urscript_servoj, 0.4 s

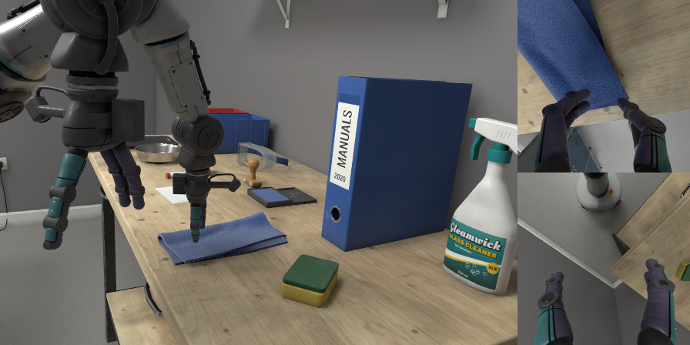R joints 139 -6 47 83 -28 -65 -37, 325 21 202, 0 0 -100, 0 100 0, 83, tips 0 -50 96, 8 49 97, -8 49 97. L joints 130 5 -30 115 35 -21 55, 264 342 56, -5 13 -99, 37 -92 -14, 29, tips 0 21 96, 8 -20 97, -8 -20 97. Torso joints 399. Camera 550 -258 337, -28 92 -26, 95 31 6
servoj([2.4181, -0.1023, 0.8134, 1.4500, -0.4921, -1.1398, -0.6386]) # right
rq_move(0) # right
set_thumb([0.000, -0.050, 0.096]) # right
set_index([0.008, 0.049, 0.097]) # right
set_middle([-0.008, 0.049, 0.097]) # right
servoj([2.2717, 0.0891, -0.5321, 2.0106, 0.6087, -0.3598, 0.9527]) # left
rq_move(166) # left
set_thumb([0.000, 0.021, 0.096]) # left
set_index([0.008, -0.020, 0.097]) # left
set_middle([-0.008, -0.020, 0.097]) # left
set_torso([0.399])

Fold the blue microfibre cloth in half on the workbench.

servoj([2.1881, 0.1028, -0.6439, 1.8112, 0.6659, -0.4801, 1.1100]) # left
rq_move(158) # left
set_thumb([0.000, 0.022, 0.096]) # left
set_index([0.008, -0.021, 0.097]) # left
set_middle([-0.008, -0.022, 0.097]) # left
